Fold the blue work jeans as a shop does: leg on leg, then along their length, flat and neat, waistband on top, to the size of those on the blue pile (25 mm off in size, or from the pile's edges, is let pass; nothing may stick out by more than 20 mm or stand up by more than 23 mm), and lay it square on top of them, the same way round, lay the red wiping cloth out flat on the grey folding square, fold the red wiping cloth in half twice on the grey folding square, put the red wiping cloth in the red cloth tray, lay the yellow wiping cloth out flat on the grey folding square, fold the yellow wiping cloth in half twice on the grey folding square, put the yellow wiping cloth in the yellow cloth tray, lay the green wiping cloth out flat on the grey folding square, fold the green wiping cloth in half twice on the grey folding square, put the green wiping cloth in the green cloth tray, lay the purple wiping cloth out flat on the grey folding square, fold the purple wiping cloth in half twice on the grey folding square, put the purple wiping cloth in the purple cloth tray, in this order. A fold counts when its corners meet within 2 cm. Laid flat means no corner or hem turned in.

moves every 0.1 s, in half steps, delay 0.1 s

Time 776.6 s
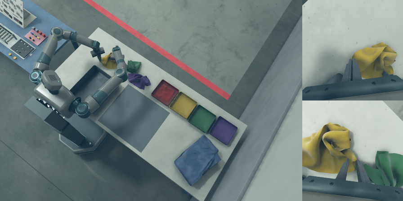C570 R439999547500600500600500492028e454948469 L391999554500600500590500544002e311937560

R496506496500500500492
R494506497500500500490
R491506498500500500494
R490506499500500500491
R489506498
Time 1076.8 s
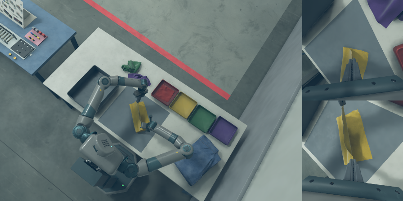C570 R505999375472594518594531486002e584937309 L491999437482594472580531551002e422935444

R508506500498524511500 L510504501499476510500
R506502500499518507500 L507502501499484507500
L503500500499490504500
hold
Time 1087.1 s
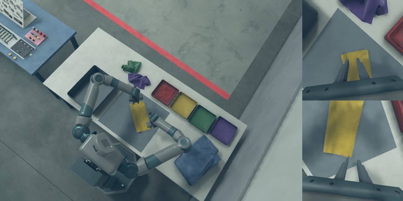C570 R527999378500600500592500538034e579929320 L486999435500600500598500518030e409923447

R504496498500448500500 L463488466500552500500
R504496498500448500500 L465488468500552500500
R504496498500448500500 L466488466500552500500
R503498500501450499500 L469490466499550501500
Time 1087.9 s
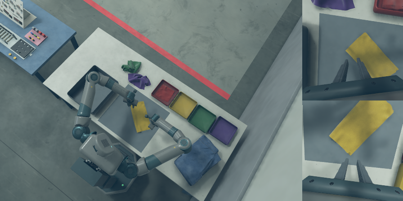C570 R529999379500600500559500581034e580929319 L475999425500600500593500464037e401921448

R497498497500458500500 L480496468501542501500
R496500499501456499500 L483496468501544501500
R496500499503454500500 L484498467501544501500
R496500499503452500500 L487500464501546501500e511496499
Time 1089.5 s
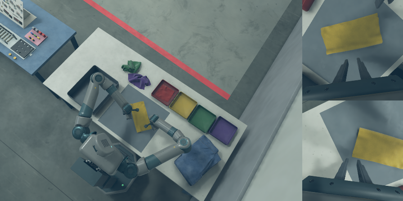C570 R526999379498600501458498591034e579930320 L470999401500600504517504402035e412919445

R491506498501454501500e497502506 L508506453503546500500
R491508498503456500500 L508506456503544500500
R493508499503458500500 L509506457503542500500
R493508499503460500500 L508506456501540501504
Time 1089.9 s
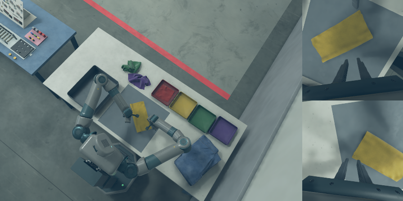C570 R525999379497600501437497577034e579930320 L472999394501600506492506400035e418919443

R493506499500464500500 L509506457500536500500
R494508497500466500500 L509504460500534500500
R493508499500470500500 L510504463500530500497
R493510499500474500500 L508504464500528500500e537498483
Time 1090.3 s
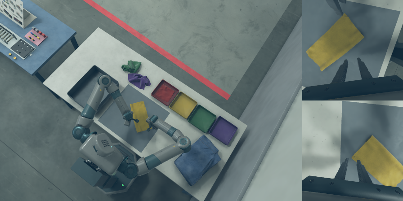C570 R525999379497600501422497563034e579931321 L473999388502600506472506404039e425919441

R493510499500478500500 L508504464503526500500
R494510500500482500500 L507504466503522500500
R496510499501486501500 L509506470501518499500
R496512499501490501500 L509506473500512500500
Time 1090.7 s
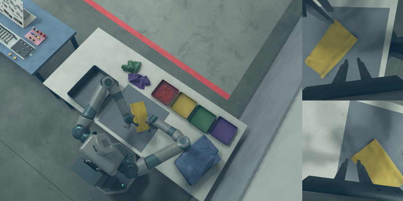C570 R524999379497600501415497552034e579932322 L475999383503600506458507409036e431919438

R496516499 L509510476501508499500
R497520500 L510512477
R497524500 L510514477504502498500
R500526500 L510516480504500498500
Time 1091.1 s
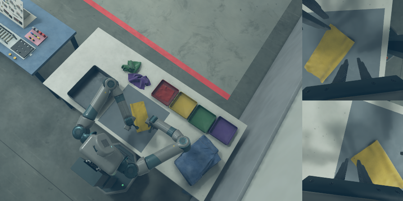C570 R523999379496600501412496548034e579934322 L476999379504600507453508412036e436920436

R499524499 L508514483504500498500
R499520499 L506512487503500497500
hold
hold
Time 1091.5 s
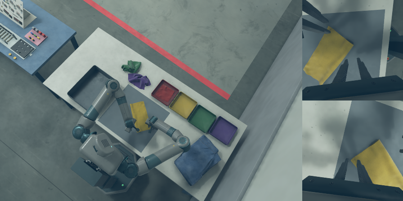C570 R524999379496600501412496548034e579937323 L478999376504600509453510412036e440923433

hold
hold
R499500499
R499504499
R497506497
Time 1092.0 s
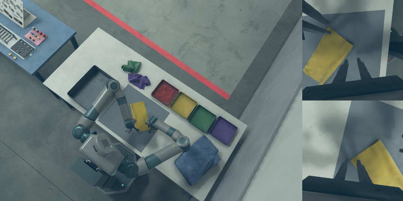C570 R524999379496600501412496548034e579937323 L478999375505599509453510412036e441923433

R496510496
R496510496
R496510496501498499503
R494508497
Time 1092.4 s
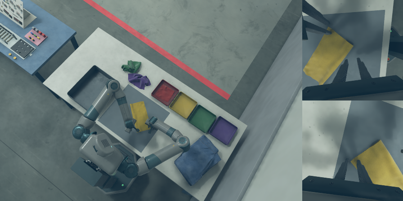C570 R523999378496600501412496548034e579938323 L478999375505599509453510412036e441923433

R494506497500500500493
R496502499500500500500
R496502499500500500497
R494502500
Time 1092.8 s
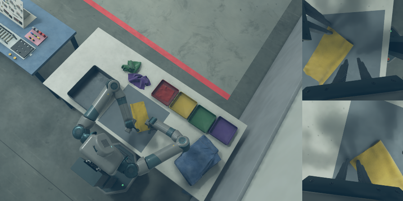C570 R523999378496600502412496548030e579939323 L478999375505599509453510412036e441923433

R494502500500500500497
R494502500e492498512
R494502500500500500497
R493502502
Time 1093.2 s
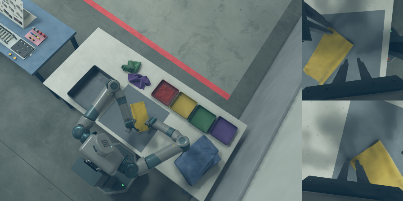C570 R522999378496600502412496547024e578939323 L478999375505599509453510412036e441923433

hold
R494502500
hold
R496502499499502499497
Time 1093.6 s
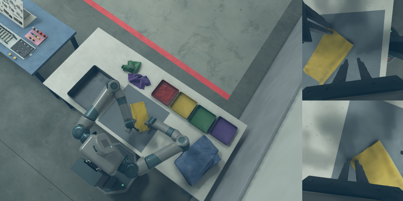C570 R522999379496600502412496547021e578939324 L478999375505599509453510412036e441923433

hold
R497502500
R497502500500500500500
hold
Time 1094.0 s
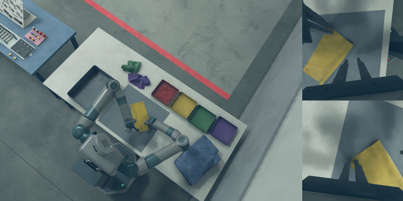C570 R522999379496600501412496548018e578939325 L478999376505599509453510412036e441923433

hold
R497502500500500500497
R494502500500500500494
R494502500
R493502502500500500497
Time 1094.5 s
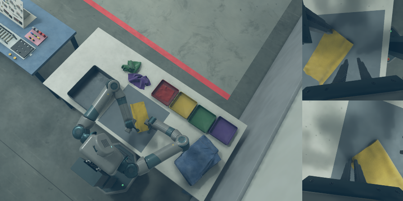C570 R521999379496600502412496548012e578939325 L478999375505599509453510412036e441923433

R492502500
R492502500499500499497
R492502500
R492500503499500499505
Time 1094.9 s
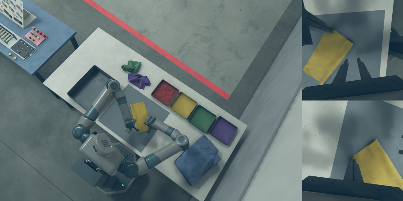C570 R520999379496600502412496548002e577939325 L478999375505599509453510412036e441923433

hold
R494500503500500500495
R496500502
R494500500
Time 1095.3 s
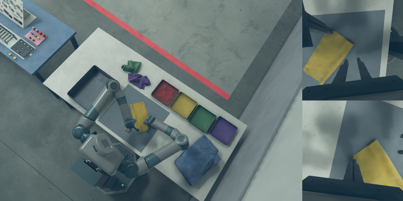C570 R520999380497600501412496548002e577939327 L478999376505599509453510412036e441923433

hold
hold
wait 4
R499500499500500500515
R501500499500500500507
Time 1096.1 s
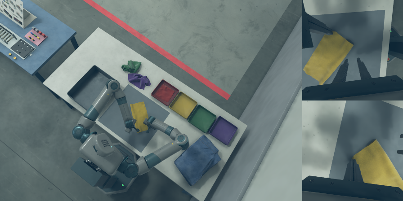C570 R519999380496600501412496548002e577939327 L478999376505599509453510412036e441923433

hold
R506500497
R506500497500500500504
R507502495500500500508
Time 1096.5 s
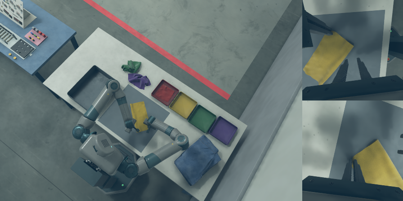C570 R520999380496600501412496548008e577939326 L478999376505599509453510412036e441923433

hold
R504502496500500500504
R503502494
R504500493500500500503
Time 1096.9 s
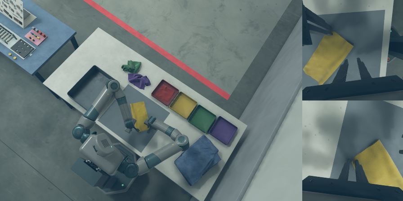C570 R521999379496600501412496548020e577939325 L478999375505599509453510412036e441923433

R504500493
R504500493500500500504
R505500494
R504500496499500499504
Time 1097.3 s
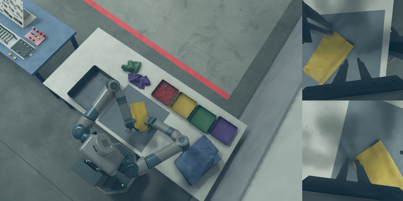C570 R522999379496600502412496548027e578939324 L478999376505599509453510412036e441923433

R504500496
R503500497
hold
hold
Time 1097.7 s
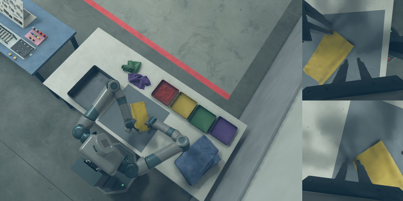C570 R522999378496600501412496547031e578939324 L478999376505599509453510412036e441923433

hold
R500496500
R500492500
R500488500
R499486499501500499503
hold
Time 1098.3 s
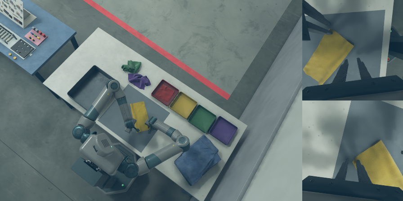C570 R523999378496600501412496548033e578939323 L478999376505599509453510412036e441923433

R496492499
R494496503
R493498505500500500505
R492500506
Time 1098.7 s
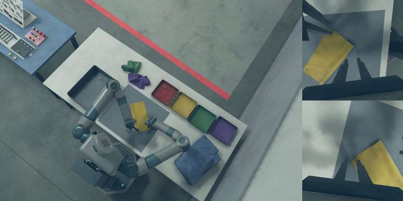C570 R522999378497600502412496547039e578938323 L478999375505599509453510412036e441923433

R490500505500500500503
R492500503
R493500502
hold
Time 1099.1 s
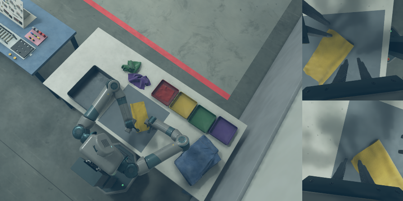C570 R521999379497600501412496547042e578938324 L478999376505599509453510412036e441923433

R496498502
hold
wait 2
R497500497500500500503
R497502497500500500497
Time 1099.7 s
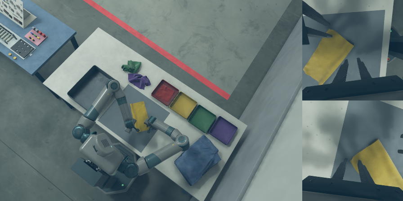C570 R521999380497600502412496547042e578938325 L478999376505599509453510412036e441923433

R497506497e497500506
R496508499
R496510499
R496510499500500500496
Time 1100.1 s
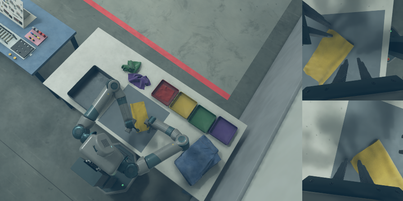C570 R521999379496600501412496548039e577938325 L478999375505599509453510412036e441923433

R496506499
R497506500
R494506500
R494504500500500500495
R493506502
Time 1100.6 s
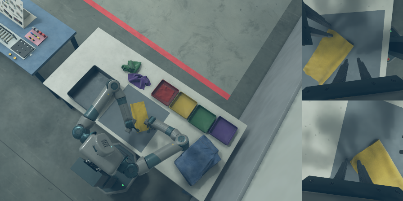C570 R521999379497600501412496548035e577939326 L478999375505599509453510412036e441923433

R493506502500500500497
hold
R493506502500500500497
hold
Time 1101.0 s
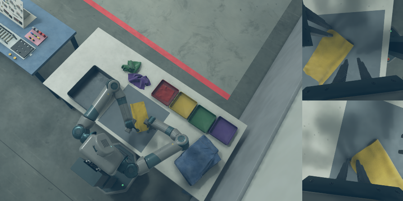C570 R520999380496600502412496548027e577939326 L478999375505599509453510412036e441923433

R493506502500500500497
hold
hold
R497504500
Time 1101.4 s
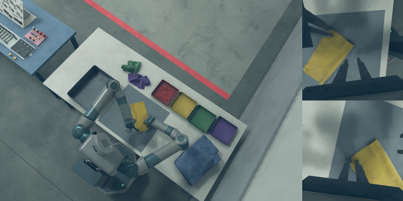C570 R519999380496600502412496548020e577939327 L478999375505599509453510412036e441923433

R497504500
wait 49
R497504500499500499497
R496504499
hold
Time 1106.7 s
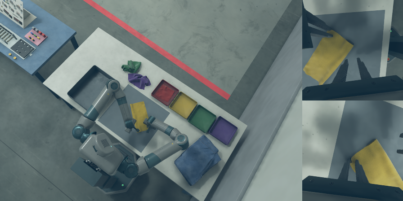C570 R519999380496600502412496548020e576939327 L478999375505599509453510412036e441923433

hold
R497504497500500500497
hold
R496504499500500500497
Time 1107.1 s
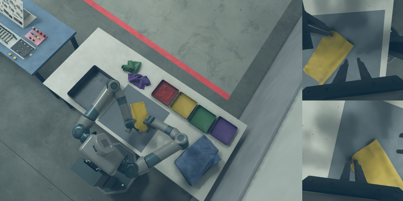C570 R519999381496600502412496547014e576939328 L478999376505599509453510412036e441923433

R494504500
R493504502500500500497
R493504502
R493504502
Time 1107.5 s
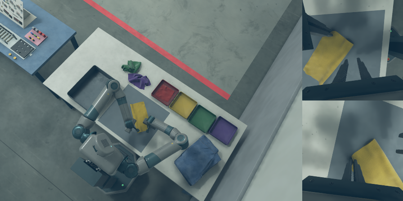C570 R518999381496600502412496547007e576939328 L478999375505599509453510412036e441923433

hold
R493504502499500499497
hold
R493504499
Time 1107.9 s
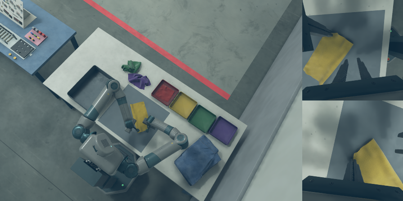C570 R518999381496600502412496547002e576939328 L478999375505599509453510412036e441923433

R493504499
R493502499
hold
hold
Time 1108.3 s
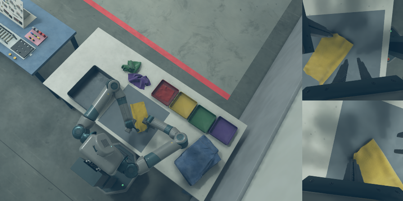C570 R517999381497600501412496547002e575939330 L478999375505599509453510412036e441923433

hold
hold
hold
hold
R497504500
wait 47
R499502499497500503500 L500500497
R499502499495500506500 L501500496
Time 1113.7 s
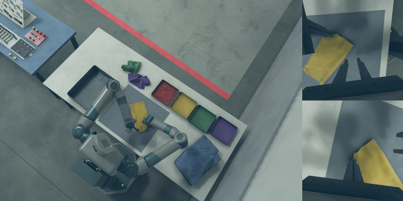C570 R517999382497600501412496547002e575939330 L478999375505599509453510412036e441923433

R499500499488500510500 L505500494
R499498499484498515500 L510502492499500501505
R499498499477498519500 L514502491
R499496499474498522500 L518504489499500501496
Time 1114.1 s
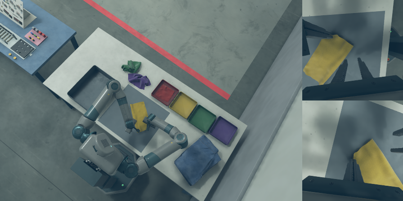C570 R517999382491599495412494547002e575940330 L479999375505599509453510412041e442923433

R497494497471498525500 L519504488497500500500
R497492497470496527500 L519506485496500502500
R497490497473496527500 L519506485
R497490497474496525500 L518506486
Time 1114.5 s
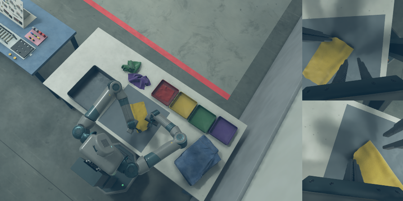C570 R517999382479596480412490547002e575943330 L483999373504600507453508412037e444925432

R497492497480498522500e491528513 L518508486497500500500
R496492499484498521500 L516508488
R497492500488496519500 L518510486497500500504
R497494500491496519500 L519512488497500500500
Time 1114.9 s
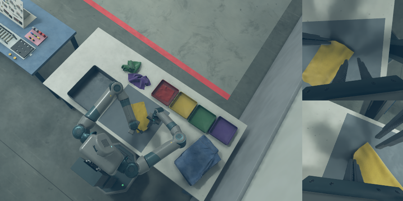C570 R517999381467590470413484547002e574948332 L486999371503600506453507412037e447926430

R499494499491496519500 L521514489496500502497
R499496499492498517500 L518516489
R499496499492498515500 L517516491
R499496499494498513500 L512514490499500501500
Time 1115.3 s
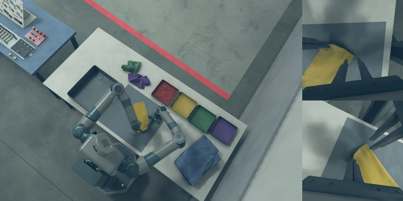C570 R517999381459584465414478546002e573951332 L489999369502600504453505412038e449929429

R497496500495498509500 L511510491
R497496500496498507500 L507508495
L503504497
hold
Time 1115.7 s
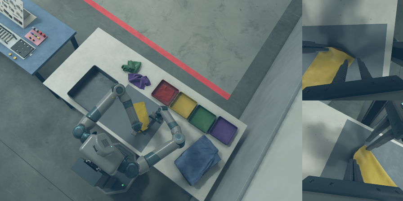C570 R517999382455581462415475546002e573954332 L491999368501600504453504412038e451931428

hold
hold
L499502499
L499506499
L499512499
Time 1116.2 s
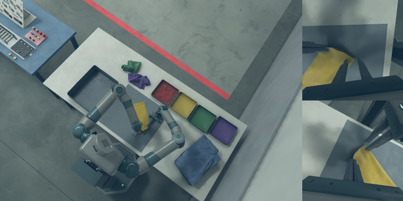C570 R517999382455581462415474546002e572954332 L491999368502600504453504412038e451931428

L499516499
L500518497
L500520497
L500516497
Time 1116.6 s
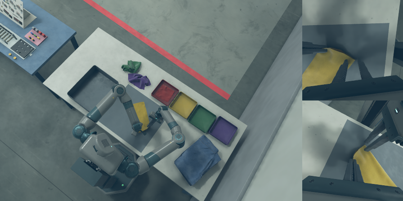C570 R517999382455581462415474546002e572954333 L491999368501600504453504412038e452933428

L499514499
hold
hold
L497504500499500501496
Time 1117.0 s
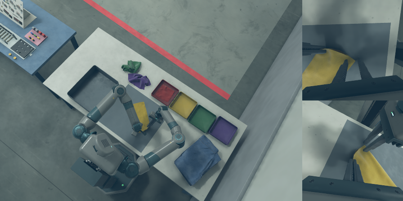C570 R516999382455581462415474546002e572954333 L492999368502600504453504412038e452935427

hold
L499504501500500500494
hold
L497504503500500500497
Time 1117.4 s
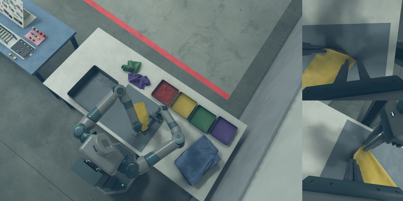C570 R517999382455581462415474546002e572955333 L492999368502600503453504412031e452935427

L499504504
L499504504500500500497
L499504507
L497504506500500500497
